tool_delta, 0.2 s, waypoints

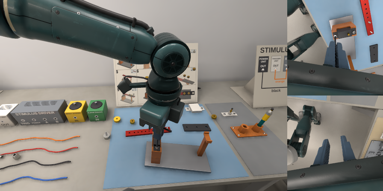R 380 221 102, 0 100 -1, 92 0 39, 26. L 39 288 215, 0 100 0, 51 0 86, 3. Base. Head -6 37. Camera 1302, 0 60 80, 100 0 0

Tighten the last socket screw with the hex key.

R500500500 L500500505500500500497 B500500500 E500500
